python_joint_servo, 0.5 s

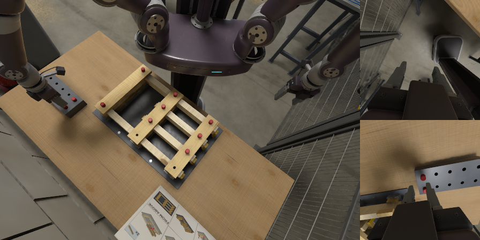R joints 60 43 17 89 1 31 -25, 274 -560 116, 0 1 -100, -59 -81 -1, 31. L joints 59 13 28 128 0 10 -71, 188 403 156, 0 0 -100, -20 -98 0, 69. Torso joints 786. Base. Camera 562 -85 768, -36 4 -93, -6 100 7
right.servo_j([1.052, 0.745, 0.304, 1.558, 0.010, 0.544, -0.432])
right.gripper.move(0.031)
left.servo_j([1.036, 0.236, 0.485, 2.242, 0.003, 0.181, -1.244])
left.gripper.move(0.069)
torso.move(0.786)
base.move(0.000, 0.000, 0.000)

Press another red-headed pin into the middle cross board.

right.servo_j([1.064, 0.897, 0.321, 1.446, 0.000, 0.475, -0.435])
left.servo_j([1.035, 0.235, 0.486, 2.243, -0.001, 0.180, -1.238])
